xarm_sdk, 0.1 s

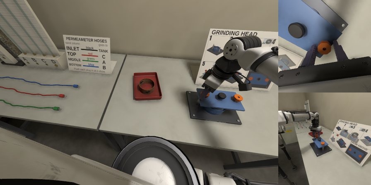R 620 -181 98, 0 0 -100, -85 53 0, 46. Base. Camera 242 22 491, 59 18 -78, 29 -96 0
arm.set_servo_cartesian([619.6, -180.7, 98.5, -179.9, -0.1, -122.0])
arm.set_gripper_position(355)
base.move(0.0, 0.0, 0.0)

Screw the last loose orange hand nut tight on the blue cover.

arm.set_servo_cartesian([619.6, -180.7, 98.5, -179.9, -0.1, -121.0])
base.move(0.0, -0.2, 0.0)
